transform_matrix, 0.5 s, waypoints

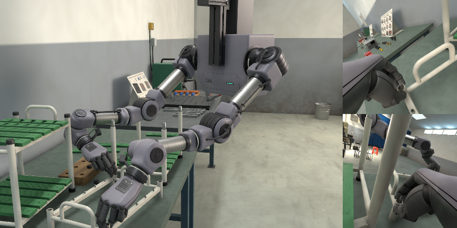R 566 -85 60, -31 34 -89, 10 94 32, 10, tips 14 35 124, 22 61 125, 5 60 125, -11 40 63, -27 38 57. L 765 238 61, 19 -15 -97, -94 -32 -13, 9, tips 13 -35 124, 22 -60 125, 5 -58 125, -11 -40 62, -27 -37 56. Base. Camera 1183 1029 556, -62 -76 -21, -78 63 0
right matrix: -0.947 0.098 -0.307 0.566 -0.013 0.941 0.338 -0.085 0.322 0.324 -0.890 0.060; gripper: 0.010; thumb: 0.014 0.035 0.124; index: 0.022 0.061 0.125; middle: 0.005 0.060 0.125; ring: -0.011 0.040 0.063; little: -0.027 0.038 0.057
left matrix: 0.292 -0.937 0.191 0.765 -0.934 -0.322 -0.154 0.238 0.205 -0.133 -0.970 0.061; gripper: 0.009; thumb: 0.013 -0.035 0.124; index: 0.022 -0.060 0.125; middle: 0.005 -0.058 0.125; ring: -0.011 -0.040 0.062; little: -0.027 -0.037 0.056
base: 0.000 0.000 0.000

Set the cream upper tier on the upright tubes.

right matrix: -0.947 0.098 -0.307 0.566 -0.013 0.940 0.340 -0.085 0.322 0.326 -0.889 0.100; gripper: 0.000; thumb: 0.021 0.073 0.104; index: 0.020 0.040 0.116; middle: 0.005 0.041 0.115; ring: -0.011 0.041 0.058; little: -0.027 0.039 0.053
left matrix: 0.291 -0.936 0.196 0.765 -0.933 -0.323 -0.157 0.238 0.210 -0.137 -0.968 0.100; gripper: 0.000; thumb: 0.020 -0.071 0.105; index: 0.020 -0.038 0.116; middle: 0.005 -0.041 0.115; ring: -0.011 -0.041 0.058; little: -0.027 -0.039 0.053
